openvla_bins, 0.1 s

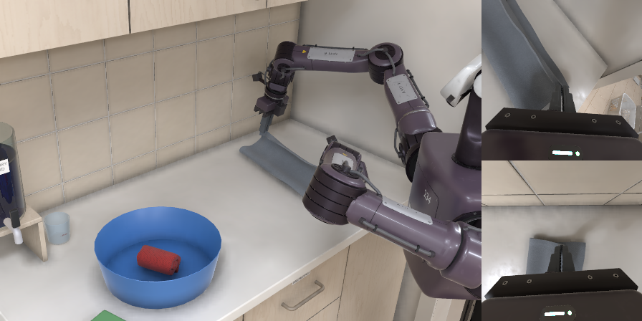R 76 -105 1862, -23 78 59, 66 -32 68, 3. L 299 67 1556, 31 26 91, 94 -25 -25, 3. Camera 853, 5 -88 -47

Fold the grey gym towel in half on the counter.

131 130 131 128 128 127 7 131 130 131 128 129 127 0
